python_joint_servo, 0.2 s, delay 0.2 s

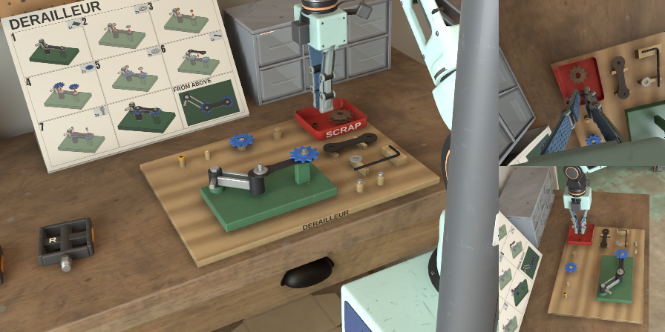R joints 7 44 -3 77 3 59 79, 615 -92 950, 0 0 -100, -100 0 0, 12. Torso joints 375. Base. Camera -425 452 1555, 79 -29 -53, -40 -91 -9
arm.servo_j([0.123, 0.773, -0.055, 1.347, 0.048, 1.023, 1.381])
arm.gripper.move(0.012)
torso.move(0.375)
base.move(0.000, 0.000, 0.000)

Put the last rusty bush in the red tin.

arm.servo_j([0.123, 0.813, -0.056, 1.361, 0.052, 0.970, 1.378])
arm.gripper.move(0.008)
